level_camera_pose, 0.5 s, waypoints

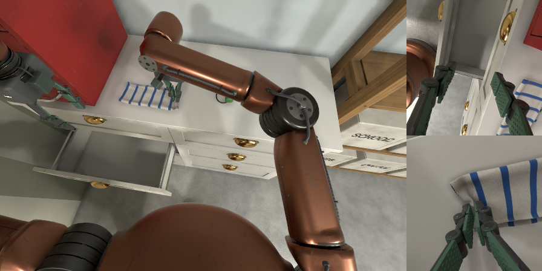R -109 565 404, -5 100 1, -99 -5 14, 5. L -387 445 256, 0 100 0, 18 0 98, 60. Camera 586, 0 92 39, 100 0 0
R473641351495600501401495514005 L403611314500600500518500598060

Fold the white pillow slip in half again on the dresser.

R487636349495600501401495514000
